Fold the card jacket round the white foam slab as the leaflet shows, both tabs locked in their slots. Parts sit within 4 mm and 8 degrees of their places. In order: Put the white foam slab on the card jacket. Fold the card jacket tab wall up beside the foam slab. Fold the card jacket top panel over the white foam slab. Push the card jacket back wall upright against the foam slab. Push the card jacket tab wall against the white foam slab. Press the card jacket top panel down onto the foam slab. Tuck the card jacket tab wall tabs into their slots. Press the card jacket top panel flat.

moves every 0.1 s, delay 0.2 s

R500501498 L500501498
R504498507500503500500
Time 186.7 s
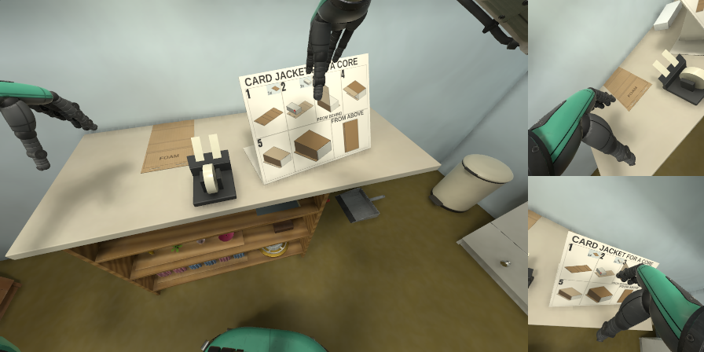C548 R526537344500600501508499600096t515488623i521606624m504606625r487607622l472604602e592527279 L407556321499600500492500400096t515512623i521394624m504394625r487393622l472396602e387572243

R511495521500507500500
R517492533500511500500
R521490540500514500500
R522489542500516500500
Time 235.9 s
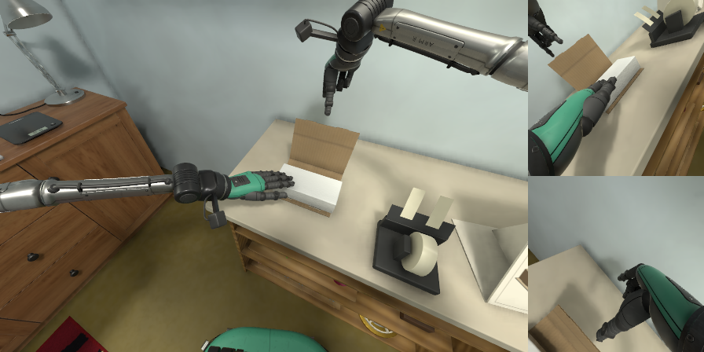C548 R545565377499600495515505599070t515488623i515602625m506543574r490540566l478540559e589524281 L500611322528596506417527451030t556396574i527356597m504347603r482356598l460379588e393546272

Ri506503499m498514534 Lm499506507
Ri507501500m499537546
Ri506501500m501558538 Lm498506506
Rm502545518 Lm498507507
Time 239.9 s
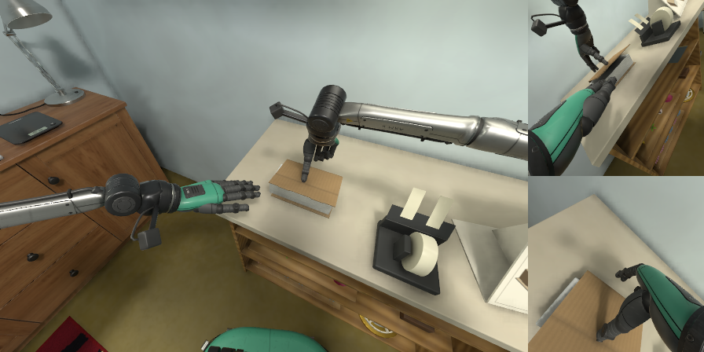C548 R533597345492598482539519590096t515487622i524605624m506606625r490540566l478540559e596536277 L477606309526597503416524451030t556396574i527356597m504347602r482354596l460380589e378539248

hold
Rt500502501
R501500498
Rt500502500
Ll500498497
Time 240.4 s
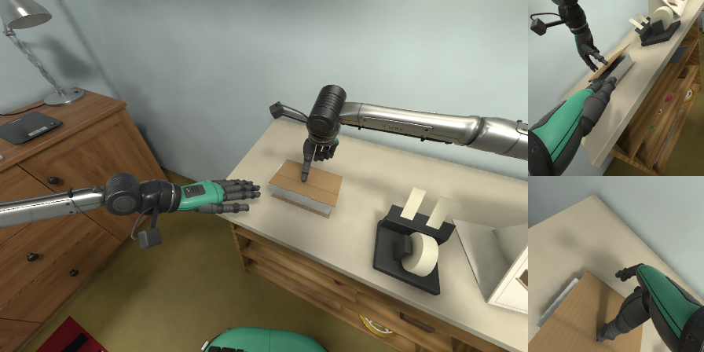C548 R533597345492598482539519590096t515488623i524605624m506606625r490540566l478540559e596536277 L477606309526597503416524451030t556396574i527356597m504347602r482355597l460379588e378539248

hold
hold
Rt499501500
Rt499502500
Rt499503501
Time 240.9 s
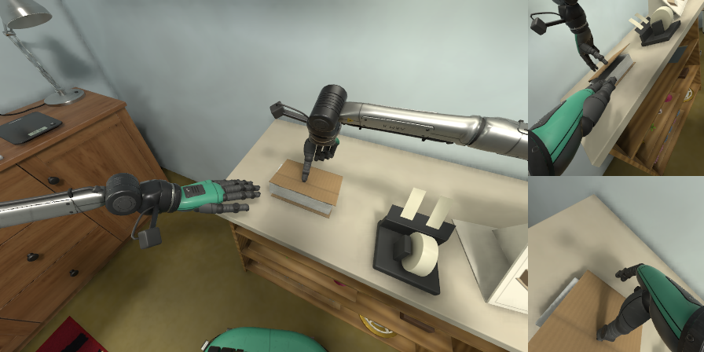C548 R533597345492598482539519590096t515489622i524605624m506606625r490540566l478540559e596536277 L477606309526597503416524451030t556396574i527356597m504347602r482355597l461380588e378539248

Rt500503501
hold
R499502498
R499506498501500500500 L502499499
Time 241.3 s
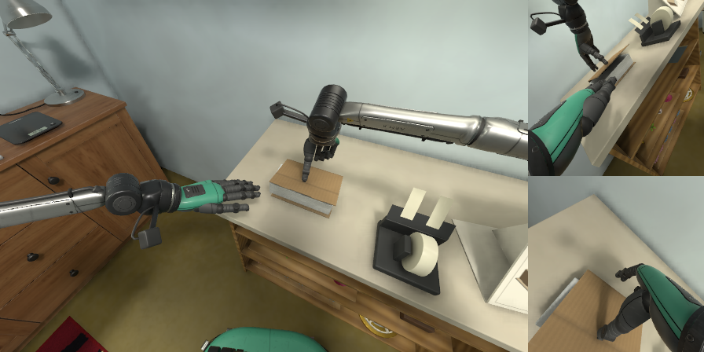C548 R533597345492598482539519590096t515490623i524605624m506606625r490540566l478540559e596536277 L477606309526597503416524451030t556396574i527356597m504347602r482355597l461380588e378539248

R498509497t500501500 L506498503
R499509496502500499500 L513499509
R499508497 L521501516e517500537
L530502524e524501546
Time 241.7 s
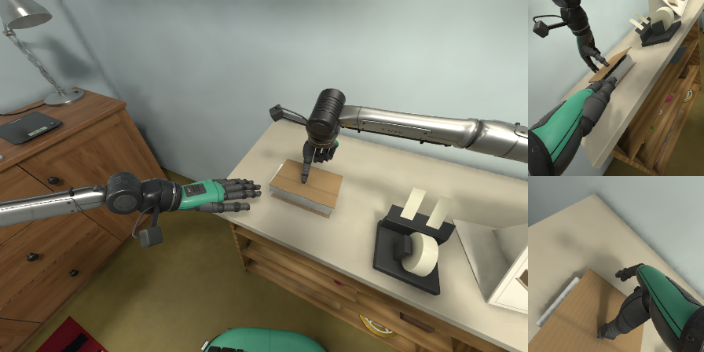C548 R533599345492598483539518590096t515491623i524605624m506606625r490540566l478540559e596537277 L479605310526597503416524451030t556396574i527356597m504347602r482355597l461380588e379539252

Rt501501500 L535502531
L538503533
L537503531
R500501498t502501501 L531502526
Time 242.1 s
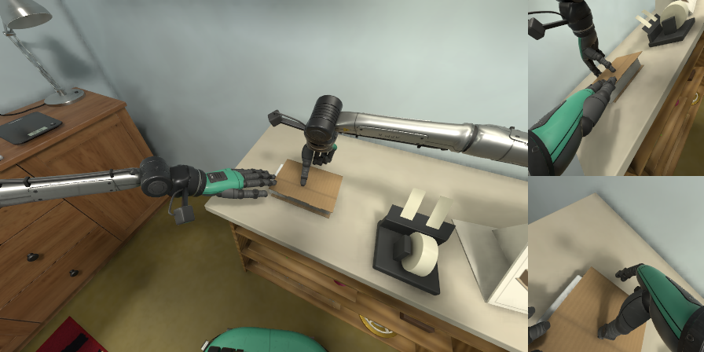C548 R533601345493599484539517591096t515491623i524605624m506606625r490540566l478540559e596537277 L491606322526597502416523451030t556396574i527356597m504347602r482355597l461379588e390540269

Rt502502501 L522502518
L511501508
Rt501501500
Rt501501500
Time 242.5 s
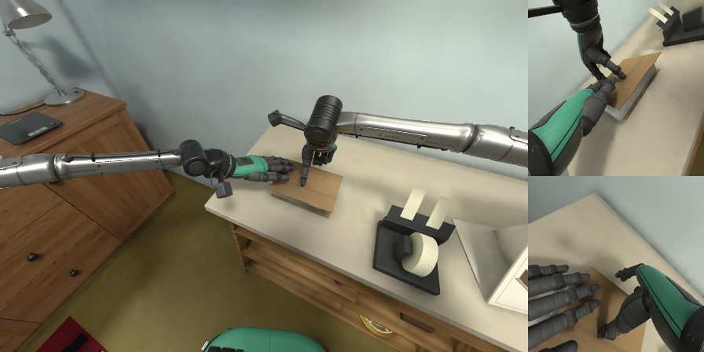C548 R533601344493599484539517590096t515491623i524605624m506606625r490540566l478540559e596537277 L503607333526597502416523451030t556396574i527356597m504347602r482355597l461379588e399541278

hold
L501501497
hold
hold
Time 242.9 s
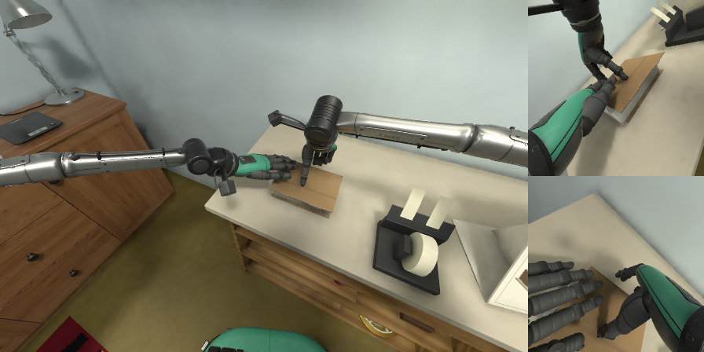C548 R533601344493599484539517590096t515491623i524605624m506606625r490540566l478540559e596537277 L503607333526596503417524450030t556396574i527356597m504347602r482355597l461379588e399542278

Rt502501500
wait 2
Rt501501501
hold
Rt501502501
Rt501501500
hold
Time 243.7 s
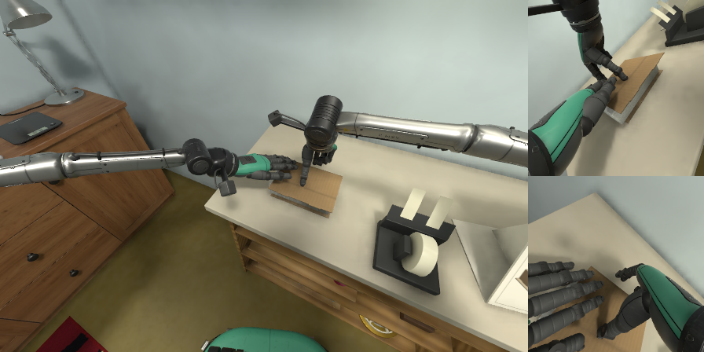C548 R533601344493599484539517590096t516492623i524605624m506606625r490540566l478540559e596537277 L503607333526596503417524450030t556396574i527356597m504347602r482355597l461379588e399542278

hold
Ll500501500
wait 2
Ll499496495
hold
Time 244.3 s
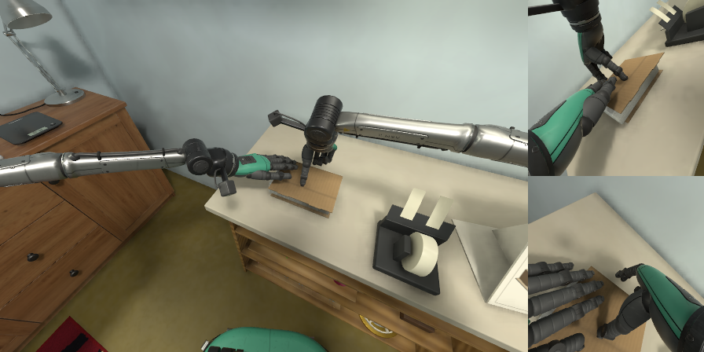C548 R533601344493599484539517590096t516491623i524605624m506606625r490540566l478540559e596537277 L503607333526596503417524450030t556396574i527356597m504347602r482355597l461382591e399542278

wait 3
Rt500502501
hold
hold
Rt500501500
hold
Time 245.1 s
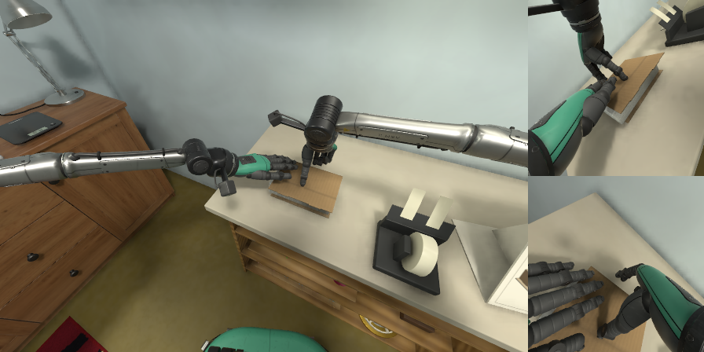C548 R533601344493599484539517590096t515491623i524605624m506606625r490540566l478540559e596537277 L503607333526596503417524450030t556396574i527356597m504347602r482355597l461379588e399542278

hold
hold
hold
hold
Rt501500500
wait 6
Rt500501500
hold
hold
hold
Ll500501500
hold
L502504500
L505509505l499496495
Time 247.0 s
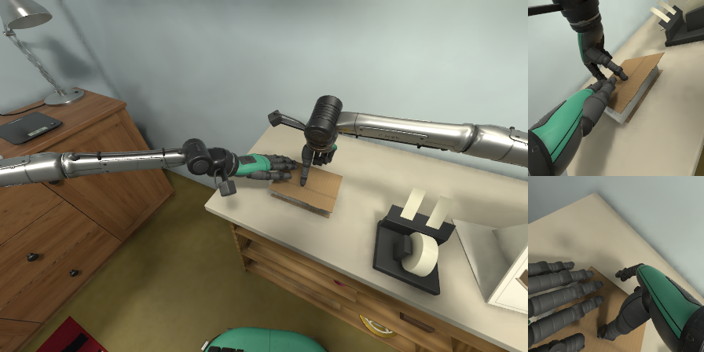C548 R533601344493599484539517590096t515491623i524605624m506606625r490540566l478540559e596537277 L503607333526596503417524450030t556396574i527356597m504347602r482355597l461380589e399542278

L506513506
L503515502
R499499496 L501513498
R498495491500501500500 L500511497500501501500
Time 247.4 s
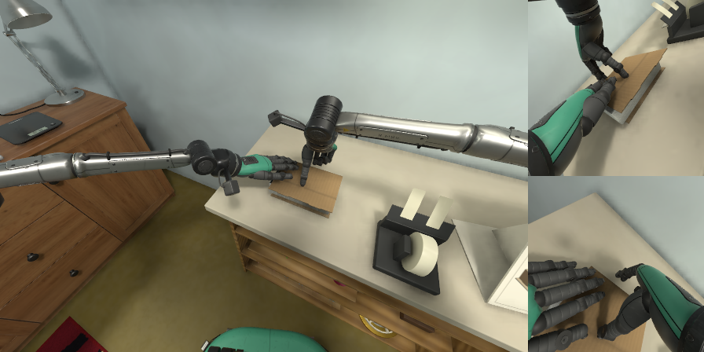C548 R533601344493599484539517590096t515491623i524605624m506606625r490540566l478540559e596537277 L505610336526596503417524451030t556396574i527356597m504346601r482355597l461380589e402544280

R498495488501501500500 L499509495r500503503
R498497486501501500500t500498500 L498507492i500502502r500504504
R498500485501502499500t500496500 L496506488r501504505e503499503
R498500486 L496506487i501503503m501504505r501503504
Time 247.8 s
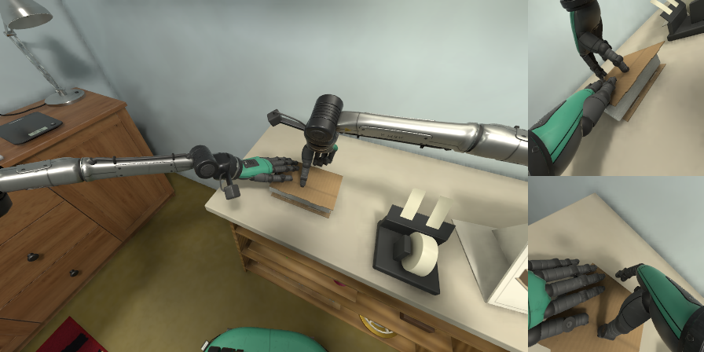C548 R532599341493599485540516590096t516492623i524605624m506606625r490540566l478540559e598536276 L505612336528596504417527451033t556396574i526354594m504343598r482352594l461379588e401545280

R498500487500501500500 L496506487m501505506
R498500489500501500500t500499500 L495506487i501503503r501505506
R498503491502501499500 L496506489i500503504m501506507r501505507
R499508495504501498500 Lm501506507r501506507
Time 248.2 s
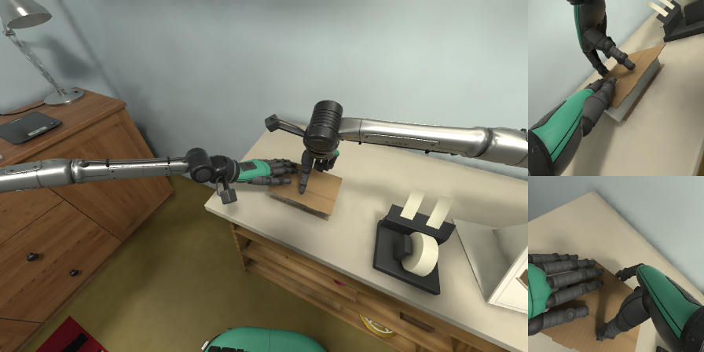C548 R531599336493599486542516589096t516488623i524606624m506606625r490540566l478540559e599536275 L503612333528596504417527452032t556396574i527355595m504343597r482352593l461379588e399544278

R499511497507500496500 L499506494i500503504m501506508r501507508
R499511497510500495500 Lm501506508r501506507
R499511496512500494500 L499505495i500503503m501508509r501507508
R499515494512500493500t501505502 L499502495m501508509r501508509
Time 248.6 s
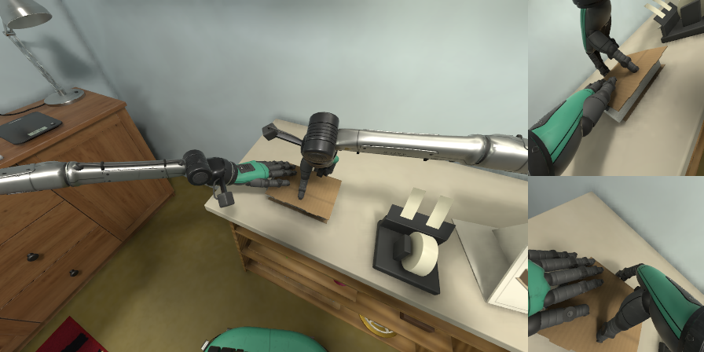C548 R531601335497600494543507590096t515485622i524606624m506606625r490540566l478540559e598537276 L503612332528596505417527452032t556396574i527356596m504344599r482353595l461379588e398544278

R499520494512499493500t502507503 L499499496m501508509
R499524494513499492500t503509504 L499496496m501507507r501507507
R500528493513500492500t504512505 L500493497i500499499
R501502501499500500500t506514506 L501504500500500500500i500498498m501505505
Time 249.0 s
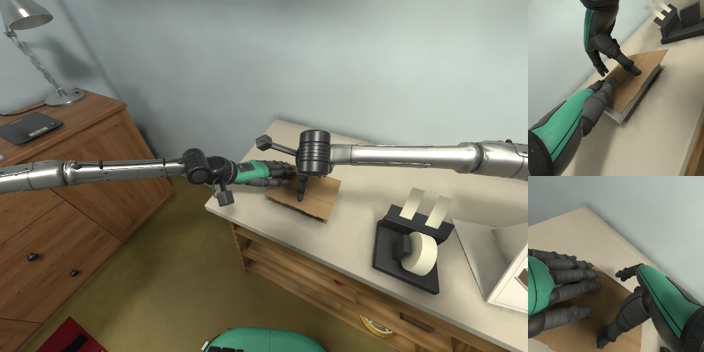C548 R531599336502600507543493590096t512480620i524606624m506606625r490540566l478540559e597537277 L503610332528596504417526452029t556396574i527359599m504347602r482356598l461379588e398543278

Rt507517506 Lm500502502
Rt506511504 Lr500500501
R500504499 Lm499501501r499501501
Lr499500500
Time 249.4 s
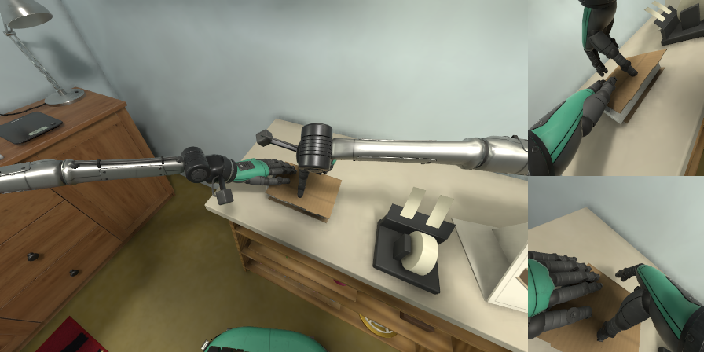C548 R530598335501600506543494590096t515487623i524606624m506606625r490540566l478540559e598536276 L503609331529596505417527452028t556396574i527357597m506350606r484359601l460379588e398543277

R501505500502500499500 L500502497m499500500r499502502
R501507501499500500500 L497496496497501503500m499499499r499500500
R501508502497500501500 L493492493497502504500m499499499r499499499l500501500
R501508501495500502500 L490494487m499498498r499498498
